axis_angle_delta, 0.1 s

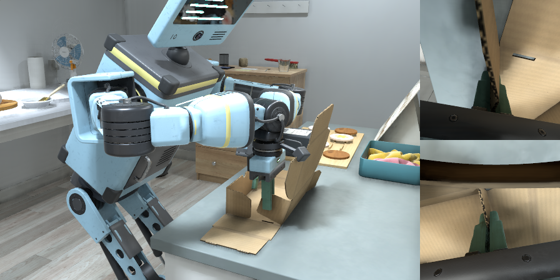R 512 -244 51, 5 0 -100, -2 -100 0, 2. L 409 -67 18, 0 -34 -94, 100 -2 0, 3. Base. Camera 780 -1100 447, -42 87 -27, 90 44 1

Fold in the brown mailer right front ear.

right position: -0.4 -0.2 -0.6; rotation: 0.01 -1.00 -0.07 4.8; gripper: 0.4
left position: 0.0 0.0 -0.4; rotation: -0.07 0.49 -0.87 0.3; gripper: 0.0
base: 0.0 0.0 0.0
